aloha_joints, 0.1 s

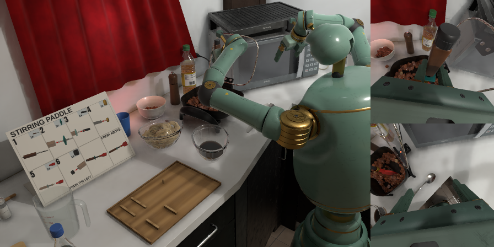R joints 127 46 -77 123 145 -136 -38, 441 -202 1194, 48 -12 -87, -26 -96 -1, 98. L joints 108 19 -77 88 77 -85 80, 661 13 1191, 80 -25 -55, -29 -96 0, 26. Torso joints 290. Base. Camera -498 1089 1801, 69 -51 -51, -63 -77 -8
[1.889, 0.330, -1.345, 1.536, 1.343, -1.475, 1.394, 0.24, 2.208, 0.801, -1.349, 2.139, 2.530, -2.380, -0.669, 0.89, 0.290, 0.000, 0.000, 0.000]

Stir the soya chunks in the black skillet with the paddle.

[1.880, 0.388, -1.333, 1.564, 1.353, -1.467, 1.365, 0.00, 2.209, 0.800, -1.350, 2.139, 2.531, -2.381, -0.668, 0.89, 0.290, 0.000, 0.000, 0.000]
